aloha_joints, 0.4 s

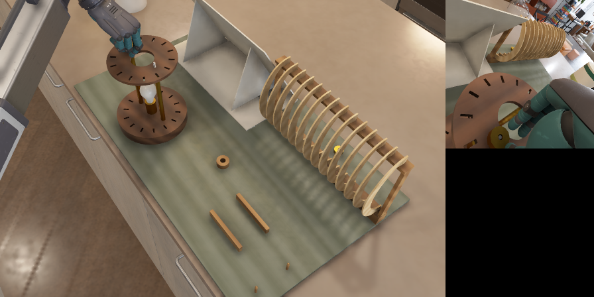R joints -38 106 223 -37 -108 87, 644 335 1175, -1 2 -100, 50 -87 -3, 14, tips 14 32 123, 24 61 122, 6 61 123, -9 31 78, -18 32 70. Torso joints 680. Base. Camera 335 -505 1918, 35 49 -80, 82 -58 0
[-0.667, 1.857, 0.223, -0.645, -1.888, 1.521, 0.15, 0.014, 0.032, 0.123, 0.024, 0.061, 0.122, 0.006, 0.061, 0.123, -0.009, 0.031, 0.078, -0.018, 0.032, 0.070, 0.680, 0.000, 0.000, 0.000]

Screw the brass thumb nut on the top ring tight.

[-0.667, 1.878, 0.220, -0.652, -1.870, 1.462, 0.12, 0.017, 0.035, 0.122, 0.024, 0.061, 0.123, 0.006, 0.060, 0.123, -0.009, 0.031, 0.078, -0.018, 0.033, 0.071, 0.680, 0.000, 0.000, 0.000]
